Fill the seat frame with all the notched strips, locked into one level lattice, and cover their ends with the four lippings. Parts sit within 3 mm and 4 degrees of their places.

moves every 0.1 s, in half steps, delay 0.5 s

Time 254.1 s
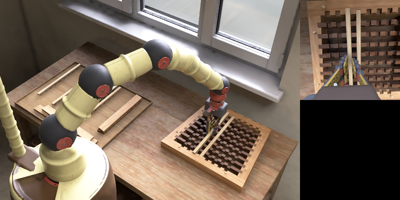C543 R569831554500600500580500439013e500693512

hold
hold
R496498500500500500515
R496496500500500500507
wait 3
R497498501
hold
hold
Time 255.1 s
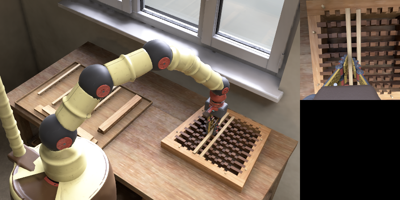C543 R569831554500600500579500439013e500693512

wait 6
R498488499
R497478501
R496460502
R487450506
R463452516
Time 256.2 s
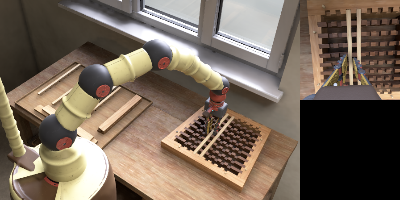C543 R569831554500600500580500439020e500693512

R437464526
R418478533
R411488538
R404496542
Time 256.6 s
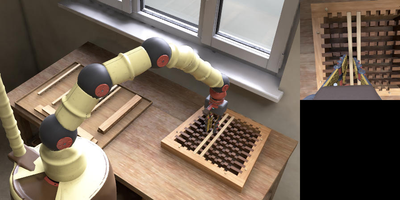C543 R569826555500600500579500439020e499690512

R400496544
R399494543
R400492544
R403490543
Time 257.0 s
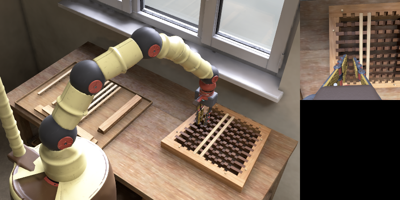C543 R555820561500600500579499439020e491682514

R403488543
R403492543
R404498542
R403502539
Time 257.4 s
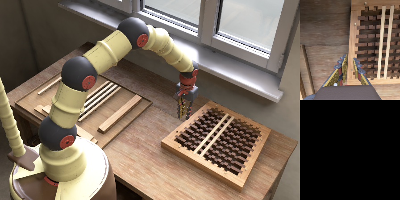C543 R535820570501600499579499439020e480676519

R404500537
R406498538
R406494538
R403492539
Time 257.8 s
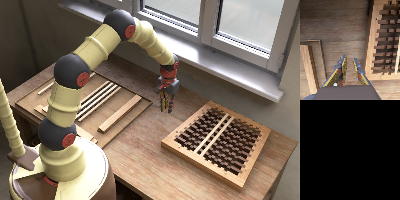C543 R514819580501600499579499439020e469671523

R402490538
R404492537
R411494538
R411496541
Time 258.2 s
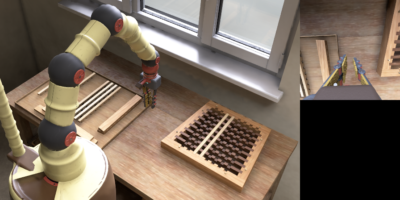C543 R494819588501600499579499439020e459669528

R409498542
R404498542
R401494542
R401494542
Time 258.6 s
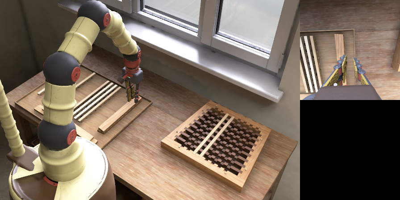C543 R473818597501600499580499439020e448668533

R404494542
R406498543
R408498544
R412500539
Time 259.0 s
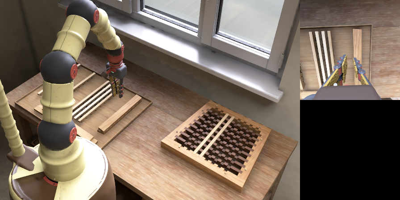C543 R453818607501600499579499439020e437669538

R417502535
R432518525
R452534516
R473544510
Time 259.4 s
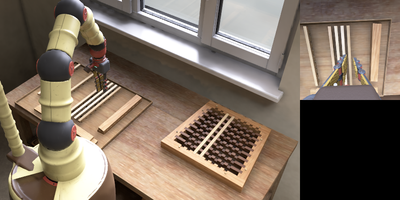C543 R433818616501600499579499439020e426671542

R488544505
R498540499
R500534496
R500522496
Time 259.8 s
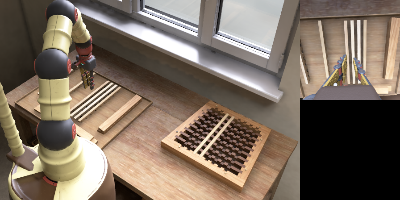C543 R417821623501600499580499439020e417675547

R499512497
hold
hold
hold
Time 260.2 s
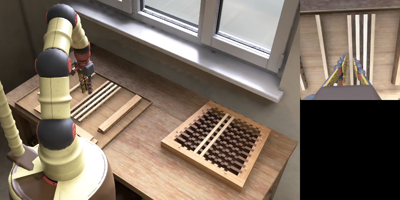C543 R414831625500600499579499439020e415682552

hold
hold
hold
hold
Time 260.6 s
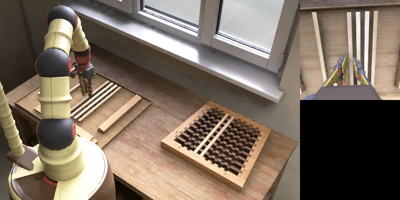C543 R414834625500600499580500439020e415684554

hold
hold
hold
hold
R503496495
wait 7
